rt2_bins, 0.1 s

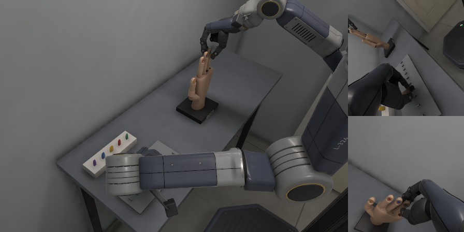R 460 -97 231, 8 3 -100, 100 -6 8, 7, tips 13 37 124, 25 58 125, 6 59 125, -10 40 60, -20 38 54. L 387 286 47, 26 0 -97, 0 100 0, 3, tips 15 -33 124, 16 -59 125, 7 -45 64, -10 -42 57, -22 -41 52. Base. Camera 153 576 650, 38 -61 -69, -80 -59 9

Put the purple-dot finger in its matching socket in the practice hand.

0 128 128 128 128 128 128 255 128 128 128 128 128 128 128 128 128 128 128 128 128 128 128 128 127 129 128 128 128 255 128 129 128 128 128 128 128 128 128 127 127 128 128 128 128 128 128 128
